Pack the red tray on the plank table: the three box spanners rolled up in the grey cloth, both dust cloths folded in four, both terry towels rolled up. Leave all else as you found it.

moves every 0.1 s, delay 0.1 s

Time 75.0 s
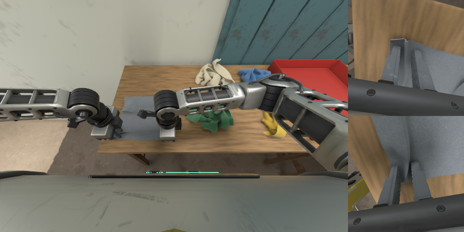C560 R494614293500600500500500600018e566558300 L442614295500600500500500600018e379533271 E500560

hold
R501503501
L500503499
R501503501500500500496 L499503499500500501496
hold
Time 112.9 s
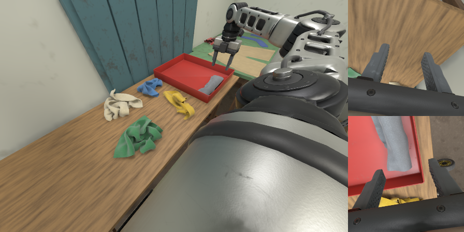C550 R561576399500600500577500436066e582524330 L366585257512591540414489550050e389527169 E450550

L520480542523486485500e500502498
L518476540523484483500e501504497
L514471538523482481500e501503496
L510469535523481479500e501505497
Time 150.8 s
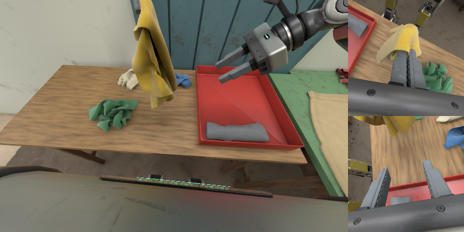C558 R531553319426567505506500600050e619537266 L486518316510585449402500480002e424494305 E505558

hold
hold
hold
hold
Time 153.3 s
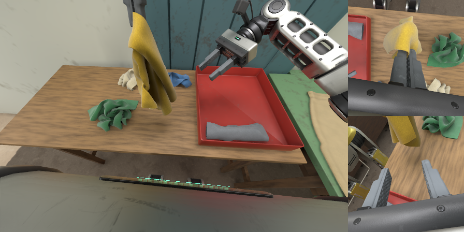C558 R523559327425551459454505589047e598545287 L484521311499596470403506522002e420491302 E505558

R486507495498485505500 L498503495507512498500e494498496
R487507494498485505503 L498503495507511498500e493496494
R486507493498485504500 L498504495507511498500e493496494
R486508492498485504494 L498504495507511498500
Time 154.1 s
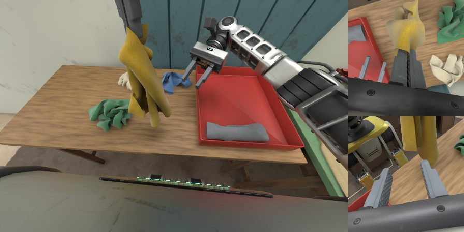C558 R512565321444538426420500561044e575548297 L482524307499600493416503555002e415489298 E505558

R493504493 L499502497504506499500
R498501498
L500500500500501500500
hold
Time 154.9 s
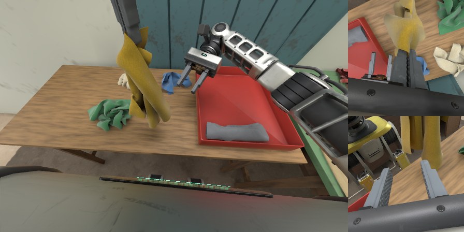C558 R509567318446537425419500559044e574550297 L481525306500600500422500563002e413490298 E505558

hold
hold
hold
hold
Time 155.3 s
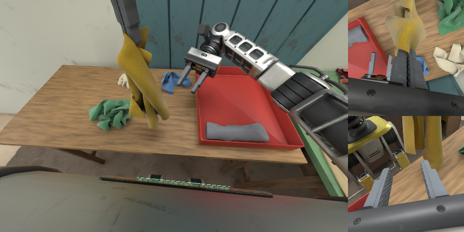C558 R509567318446537425419500559044e574550297 L481525306500600500422500563002e413490298 E505558

hold
hold
hold
hold
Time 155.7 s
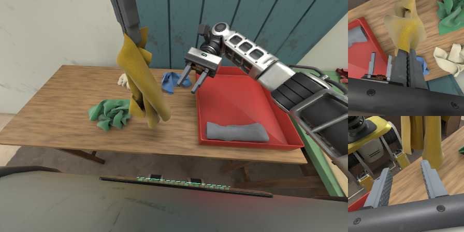C558 R509567318446537425419500559044e574550297 L481525306500600500422500563002e413490298 E505558

hold
hold
hold
hold
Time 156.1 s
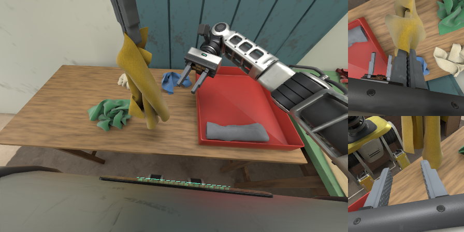C558 R509567318446537425419500559044e574550297 L481525306500600500422500563002e413490298 E505558

hold
hold
hold
hold
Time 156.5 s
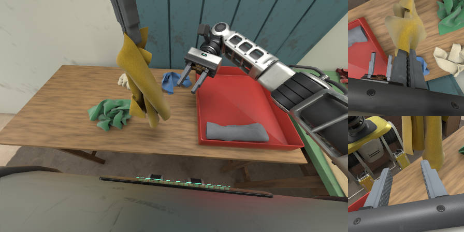C558 R509567318446537425419500559044e574550297 L481525306500600500422500563002e413490298 E505558

hold
hold
hold
hold
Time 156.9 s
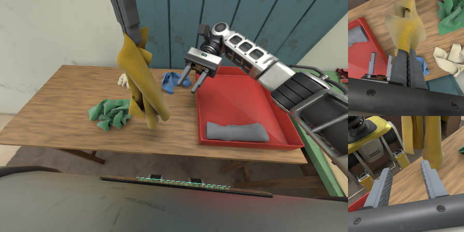C558 R509567318446537425419500559044e574550297 L481525306500600500422500563002e413490298 E505558

hold
hold
hold
hold
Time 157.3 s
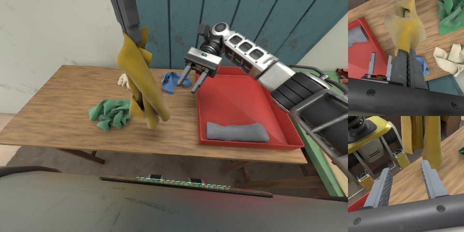C558 R509567318446537425419500559044e574550297 L481525306500600500422500563002e413490298 E505558

hold
hold
hold
hold
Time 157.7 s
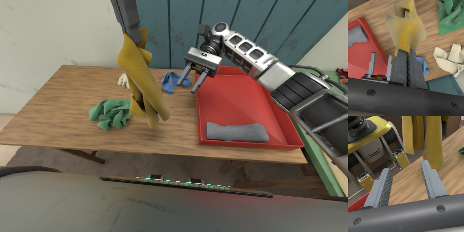C558 R509567318446537425419500559044e574550297 L481525306500600500422500563002e413490298 E505558

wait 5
R494504493501500500497e503500500
R487507485501500499494
R484508482
R484509482
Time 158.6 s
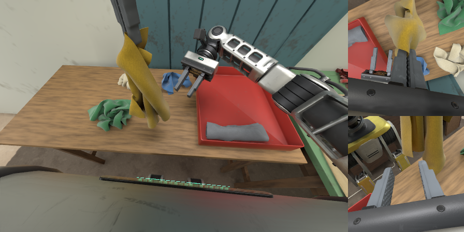C558 R505569314446538425419500559038e575551296 L481525306500600500422500563002e413490298 E505558

R484510481
R485510480500500500497
R488508483
R491507487
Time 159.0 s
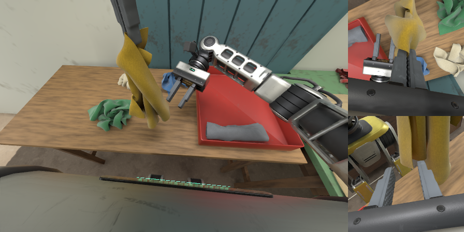C558 R498573306446538425419500558035e576556294 L481525306500600500422500563002e413490298 E505558

R492506489
R493505490
R496503493
R499501498500500500503
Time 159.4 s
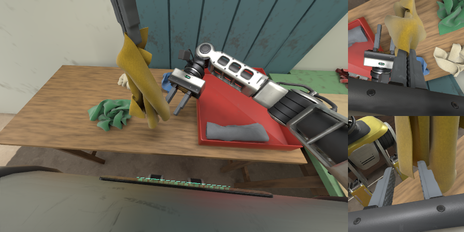C558 R495575301446538425419500558035e576559292 L481525306500600500422500563002e413490298 E505558

hold
R500500500500500500497
hold
hold
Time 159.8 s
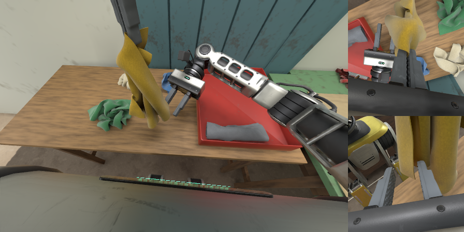C558 R495575301446538425419500558034e576559292 L481525306500600500422500563002e413490298 E505558

hold
R500500500500500500491
hold
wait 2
R500500500500500500492
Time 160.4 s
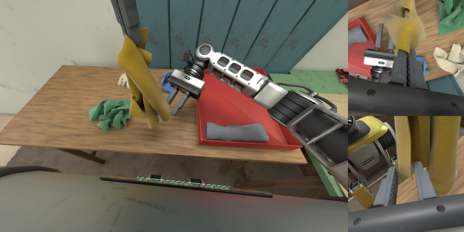C558 R495575301446538425419500558025e576559292 L481525306500600500422500563002e413490298 E505558

hold
hold
hold
R500500500500500500492
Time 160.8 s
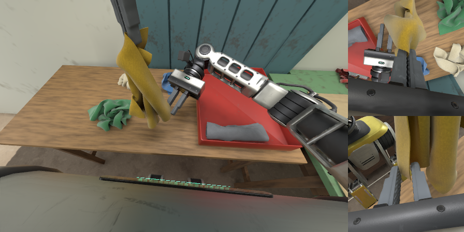C558 R495575301446538425419500558017e576559292 L481525306500600500422500563002e413490298 E505558

hold
hold
hold
hold
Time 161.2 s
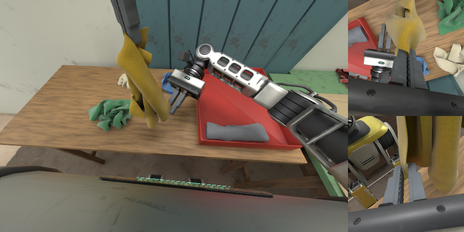C558 R495575301446538425419500558009e576559292 L481525306500600500422500563002e413490298 E505558

hold
hold
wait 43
R500500500500500500495
hold
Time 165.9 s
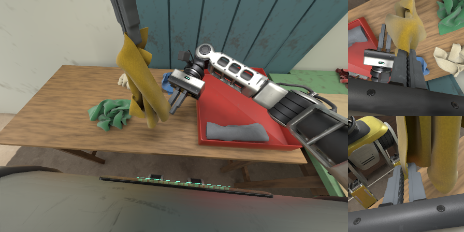C558 R495575301446538425419500558009e576559292 L481525306500600500422500563002e413490298 E505558

hold
hold
hold
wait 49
R503498501502503497500 L497500501500493500500
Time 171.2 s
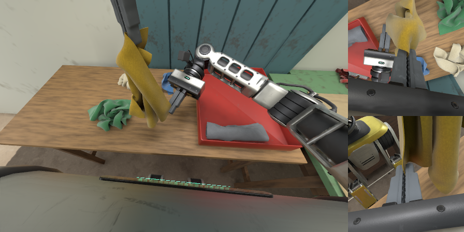C558 R495575301446538425419500558002e576559292 L481525306500600500422500563002e413490298 E505558

R507496503503506494500 L493501503499486500500
R509494503504507492500 L491501503499483500500
R509494503504507492500e517487500 L491501503499482500500e491498493
R509494503504507492500 L492501503499482500500e491497493
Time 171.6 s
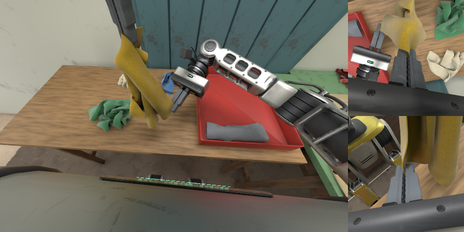C558 R497574302444545430423504564002e581557291 L479526307500600499413501549002e410490297 E505558

R509494503504507492500 L492502503499483499500e491499494
R508494503504507492500 L492503504500483499500
R508493503503507492500 L492503503500482500500
R508493503503507492500 L492502503499482500500
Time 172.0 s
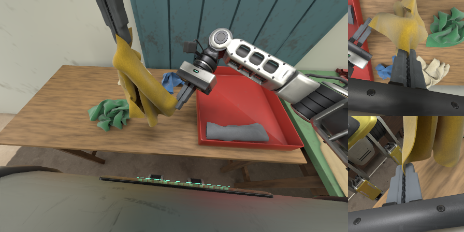C558 R501571303443556439431508572002e587552291 L476527308501600498403502526002e407490294 E505558

R508492503504507492500 L493503503499483500500
R507492503504507492500 L493504503499483500500
R507492503504507492500 L493504503499483500500
R507492503504507492500 L493504503499483499500e493499493
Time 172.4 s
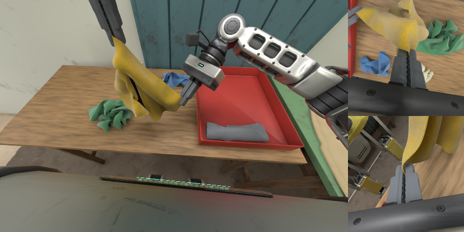C558 R504568304444564447439512578002e591547291 L473528310502600497400502503002e404491293 E505558

R506492503504507492500 L494504503500483499500
R506491503504507492500 L494504502500483500500
R507491503504507492500 L494505503499482500500
R506491503503507492500 L494505503499482500500
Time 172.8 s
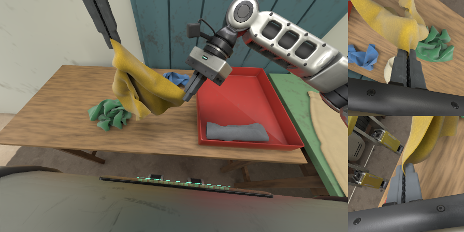C558 R507564306448575458451514586002e594541291 L470530311504600497403503475002e401491290 E505558

R506491504503507492500 L494505503499483500500
R505491503504507492500 L495505503500483500500
R505490503504507492500 L495506503499483499500
R505490503504508491500 L495506502499483499500e495500495
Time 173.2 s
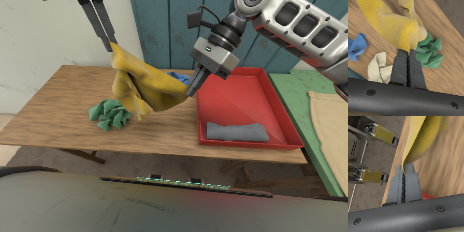C558 R510560307454582468462514591002e596535291 L467532312505600497413502451002e399492289 E505558

R504490504504508491500 L495506502499483500500e495499495
R504490504504507492500 L496505502500483500500e496499496
R504489503504507492500 L497506503500482500500e496501497
R504489503504507492500 L497506503499482500500e497501497
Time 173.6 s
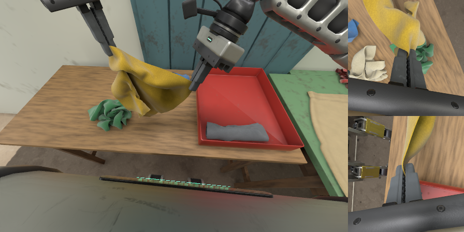C558 R512556309461589477474513596002e595529292 L465535313506600497428502430002e396492287 E505558

R503489503504507492500 L497506502499483499500e497502497
R503489504504507492500 L497506502499483499500e496501497
R502489504504507492500 L497507503499483500500
R502490504504507492500 L498507503499483500500
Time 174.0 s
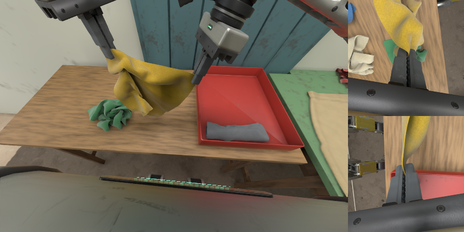C558 R513551310471595486485510598002e594522293 L464537314507600498449502414002e395493286 E505558

R502490504503507492500 L499507502500483500500
R502489503503507492500 L499507502500483499500
R501488503504507492500 L499507502499482499500
R500488504505507492500 L499507502499482500500
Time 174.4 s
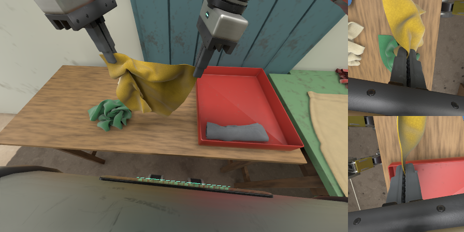C558 R514548311480598493495506600002e590515295 L463540315508600499469501405002e394494285 E505558

R500490504504507492500 L499506502499484500500
R500494502 L500504501500490500500e500498498
Le501497498
R501499500500500500500
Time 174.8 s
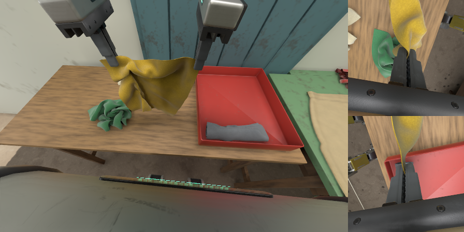C558 R514543313491600500506500600002e586509296 L463543316509600500494500400002e394494285 E505558

hold
hold
hold
hold
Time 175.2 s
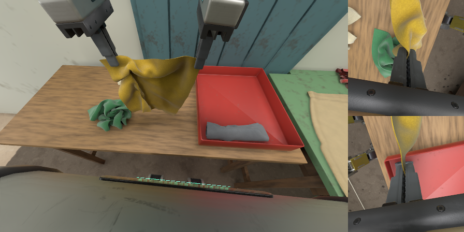C558 R514543313491600500506500600002e586509296 L463543316509600500494500400002e394493285 E505558

hold
hold
hold
hold
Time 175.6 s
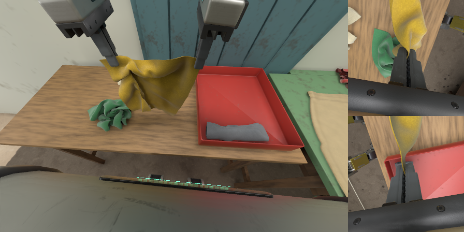C558 R514543313491600500506500600002e586509296 L463543316509600500494500400002e394493285 E505558

hold
hold
hold
hold
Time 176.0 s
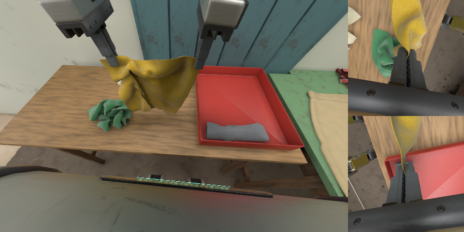C558 R514543313491600500506500600002e586509296 L463543316509600500494500400002e394493285 E505558

hold
R501500500 L499499501
R502500500 L497499501
R503499499 L497499500
R503499499e502496498 L497499500
